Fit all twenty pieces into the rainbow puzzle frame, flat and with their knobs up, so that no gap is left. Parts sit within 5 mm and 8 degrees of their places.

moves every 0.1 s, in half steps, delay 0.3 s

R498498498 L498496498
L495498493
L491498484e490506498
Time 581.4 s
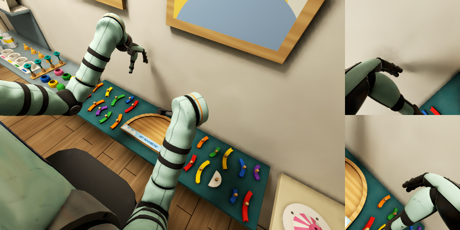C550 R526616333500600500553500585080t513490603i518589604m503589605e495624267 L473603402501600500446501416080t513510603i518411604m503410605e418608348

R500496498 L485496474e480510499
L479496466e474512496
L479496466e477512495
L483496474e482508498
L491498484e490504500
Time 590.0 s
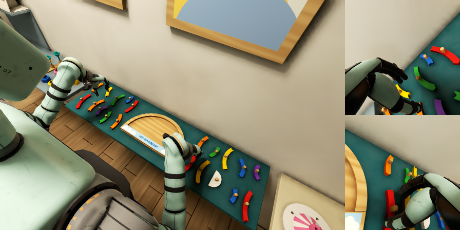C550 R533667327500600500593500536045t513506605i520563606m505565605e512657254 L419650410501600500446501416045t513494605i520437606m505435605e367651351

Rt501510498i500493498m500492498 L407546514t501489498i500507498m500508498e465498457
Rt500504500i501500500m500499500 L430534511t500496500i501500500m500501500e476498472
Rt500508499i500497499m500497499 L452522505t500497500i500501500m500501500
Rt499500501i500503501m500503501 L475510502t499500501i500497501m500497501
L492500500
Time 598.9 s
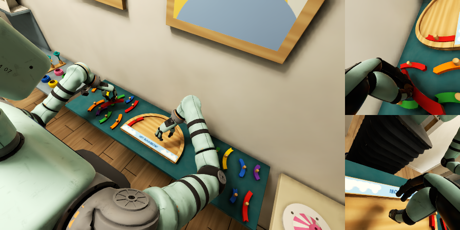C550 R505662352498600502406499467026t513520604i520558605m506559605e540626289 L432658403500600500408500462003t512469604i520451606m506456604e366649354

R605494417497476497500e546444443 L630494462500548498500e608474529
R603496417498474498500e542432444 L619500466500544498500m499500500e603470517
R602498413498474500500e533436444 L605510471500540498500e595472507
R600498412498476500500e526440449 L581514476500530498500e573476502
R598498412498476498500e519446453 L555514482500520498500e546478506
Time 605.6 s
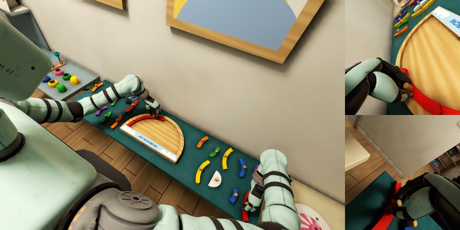C550 R586672287500600499446499416012t513527604i520552605m506551605e559604250 L487669390502600493402503521007t512470604i522448606m505453605e403641365

R498492500t500502499i499500500m500498499 L500466500i499498500
R498480500t500507498i499499499m499497498 L496462501i500501500
R496466501500502500500t501510497i499498499m499497498 L489466502i500501500
R485454511500516500500 L480478508
R472448522500530500500i499495499m500497499 L467492517502500500500
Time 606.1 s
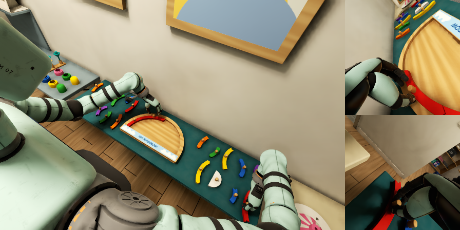C550 R586672287500600499446499416007t513528605i520548605m506546606e559604250 L488665390502600493402503521026t512480604i520440605m505441605e403640367

R458450540500548500500t500506498 L453496528e472504504
R445458553500564500500i499494498 L439498535504500501500
R435476561500576502500 L428502539504502501500
R430490564502584502500 L423506542504502501500
R428496566502586500500 L425510540504500501500
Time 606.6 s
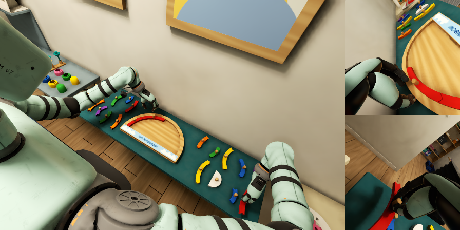C550 R581661292500600499429500430003t513531604i520550606m505545605e561596250 L481661394502600494402503520026t512480604i520441605m505441606e398639369

R429498568502586500500 L434514536504500501500e466502498
R428498572502586502500 L448518529504502501500
R426498573502588502500 L465518521
R424498571504588501500 L481510510
R425496569504588501500 L493502503
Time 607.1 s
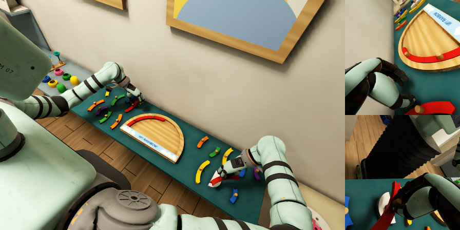C550 R565658308501600499400501491003t513531604i520549605m505544605e561595247 L463663404502600498402502521026t512480604i520441605m505441606e385640370

R427496569502588500500
R427496569502586498500
R425494567504582499500i499494498m501500500
R424492565504578501500
R428498562504574501500
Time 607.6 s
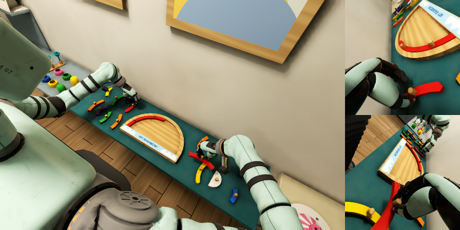C550 R543659329500600498433502574003t513531604i520549605m505544605e560594244 L457667408501600499402501522026t512480604i520441605m505441606e382640370

R440504558504572499500
R452508549504560499500
R463512537504544499500
R477510521504524499500
R492502506502508498500
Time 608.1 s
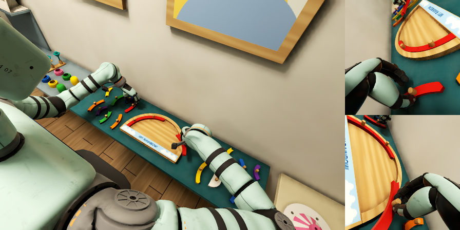C550 R526659344499600498493502600003t512531604i521549605m506544605e559604259 L457667408501600499402501522026t512480604i520441605m505441606e382640370

R498498500 L498496498
Rt501504499i498495498m499501500
hold
R503506497508506500500
R507516495516512502500
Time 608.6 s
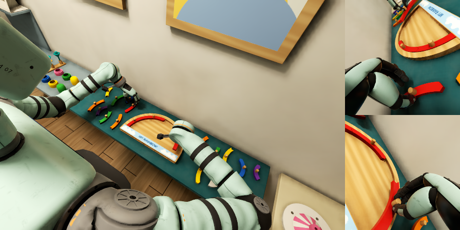C550 R520662351500600501520500598003t512531604i521549605m506544605e556612266 L457667408501600499402501522026t512480604i520441605m505441606e382640370

R505518495512508501500
R503516497
R500516498
R500514500500502500500
R501510496
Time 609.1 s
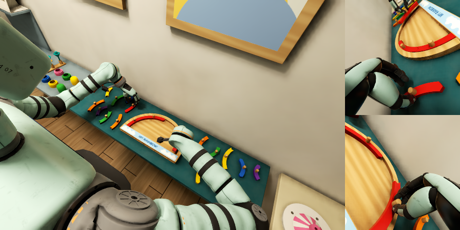C550 R521665351499600507525493596004t512530604i520549605m505545605e555616263 L456667409501600499402501522026t512480604i520441605m505441606e382640370

R502508490500504500500
R502506490
R501504496
R498502498
hold
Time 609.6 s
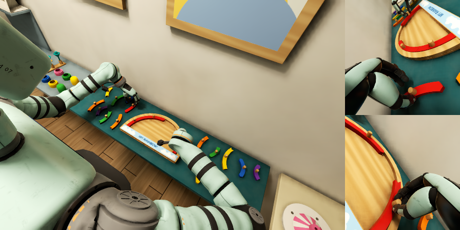C550 R521669350500600508528492596004t512530604i520549605m505545605e554618261 L456667409501600499402501522026t512480604i520441605m505441606e382640370

Rm500499500
Rt502505499i499494498
Ri499495498 Lt501498500i500501500m500502500
R498496498t501502500i500498500 L500504500t501495500i500504500m500506500
R498494498t500499500i499500500m500501500 L502514500i500504500
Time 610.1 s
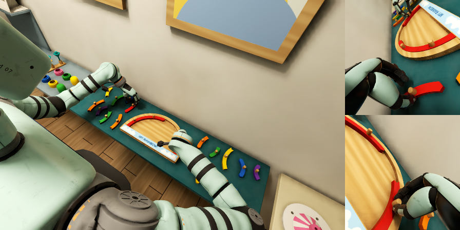C550 R522670350500600508528492596004t512531604i520549605m505546605e553619261 L456667409501600499402501522026t512480604i520441605m505441606e382640370

Rt500498500i500501500 L502516500t500496500i500504500m500506500
Rt500497500i500501500m500502500 L500514500t500496500i500504500m500506500
Rt500497500i500502500m500503500 L500508498t500496500i500504500m500506500
Rt500495500i500504500m500506500 L498502498t500496500i500505500m500506499
R500496500t500492500i500508499m500511500 Lt500496500i500505500m500506499
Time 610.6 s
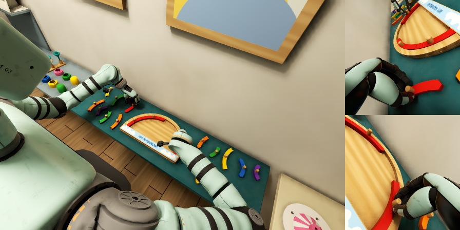C550 R521670350500600508528492596006t512530604i520552606m505547605e553619261 L457670409501600499402501522016t513475604i520446605m505448606e383641369

R500494500t501493500i500506499 L498498500t500496500i500505500m500506500
R498480498i500503500 L498496500t500499500i500501500m500501500
R498466498 L498494500t500495498i499502499m500500499
R504464499500502500500 L498482500t500491497i499504498m500501498
R509466498 L498468498
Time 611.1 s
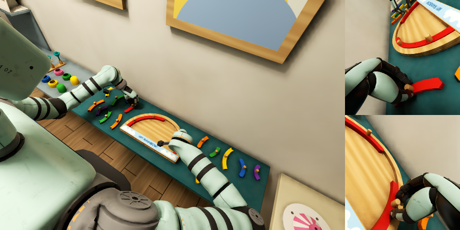C550 R522669350500600508528492596024t512521604i520559605m505558605e553619261 L457671409501600499402501522005t513471605i521451606m506456606e383641369

R521476497500506500500 L513456489502490500500i499505499m499503499
R538490494498510502500 L534446477500478500500t501493498i499506498e516498504
R561496493498514502500 L560448462500462500500e532506495
R584498492496518501500 L581458453500450500500t502493498e548510488
R598498492494522501500 L595472444500440500500e567516476
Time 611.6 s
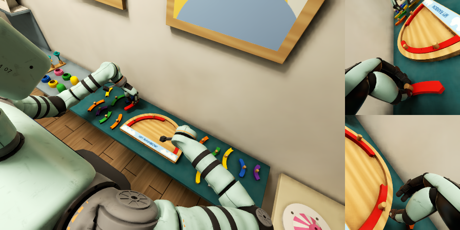C550 R525662349500600508531493595026t513520604i520559606m505559605e556614261 L459664408501600500401501516003t512469604i521450606m505457604e382640370

R604500493496524499500 L605488436500432500500e585520462
R602498493496524499500 L610496433500428498500e592508464
R594496493496522499500 L610498431500430498500e590484482
R574498492496518499500 L603504433500434500500e590468494
R551502493496514499500 L590512440502440500500e588462491
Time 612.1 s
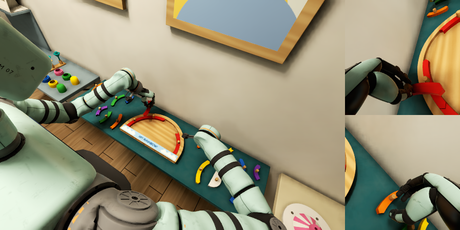C550 R551663348500600503549497587026t513520604i520559606m505559605e558607256 L485657393500600499407500463001t512468604i521451605m505458604e398643365

R525500498 L570516454502452498500i498507498m501500500e574464488
R506498499500502498500 L551514466502466498500e556470488
L525508481500480498500e532482493
L506502493
hold
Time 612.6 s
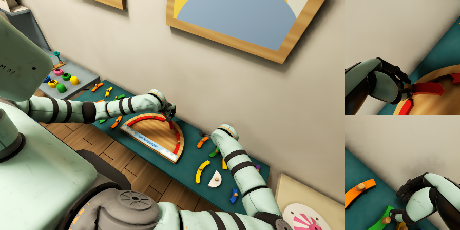C550 R566663346499600501560500580026t513520604i520559606m505559605e559604255 L511660379500600500441501420001t512468604i521451606m505458604e422636361

hold
L496510501493484486500
L494520501487470476500t503493498m500499501
L494520501488478483500
L494516501494492492500
